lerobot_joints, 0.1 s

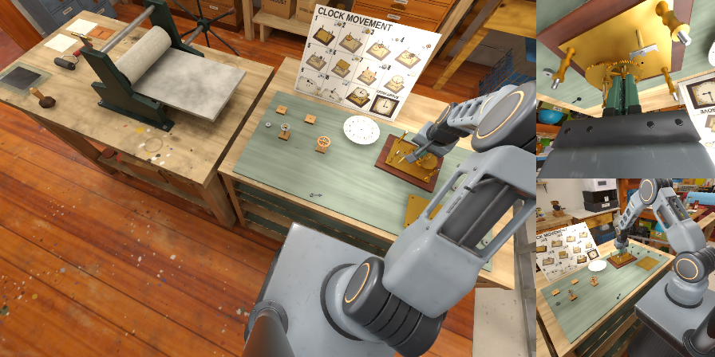R joints 11 42 96 -3 30 11, 577 -108 87, 21 -7 -98, 34 94 1, 5. Torso joints 522. Base. Camera -3 191 729, 40 17 -90, 39 -92 0
{"j1.pos": 11.2, "j2.pos": 41.7, "j3.pos": 96.1, "j4.pos": -3.1, "j5.pos": 29.7, "j6.pos": 11.0, "grip.pos": 5, "t1.pos": 522.5, "forward.pos": 0.0, "left.pos": 0.0, "turn_left.pos": 0.0}

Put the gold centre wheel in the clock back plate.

{"j1.pos": 11.2, "j2.pos": 42.5, "j3.pos": 96.1, "j4.pos": -3.1, "j5.pos": 29.0, "j6.pos": 11.0, "grip.pos": 0, "t1.pos": 522.5, "forward.pos": 0.0, "left.pos": 0.0, "turn_left.pos": 0.0}
